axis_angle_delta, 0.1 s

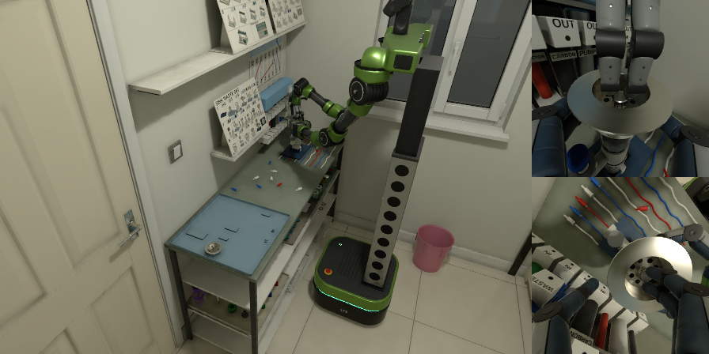R 616 -347 1031, -1 0 -100, -74 68 1, 61, tips 0 -39 146, 12 42 145, -12 37 145. L 583 -320 1000, 62 -74 -26, -76 -65 0, 69, tips 0 42 145, 12 -45 147, -12 -44 147. Base. Camera -169 1647 1980, 37 -74 -56, -89 -45 0

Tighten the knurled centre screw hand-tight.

right position: -2.3 -1.3 -2.3; rotation: -0.05 -0.02 -1.00 40.3; gripper: 5.9; thumb: 0.0 0.0 0.0; index: 0.0 -0.6 0.2; middle: 0.0 0.1 0.2
left position: 0.2 0.0 0.1; rotation: -0.50 0.86 -0.07 0.3; gripper: 5.4; thumb: 0.0 -1.7 -0.3; index: 0.0 1.5 -0.1; middle: 0.0 1.4 -0.1
base: 0.0 0.0 0.0
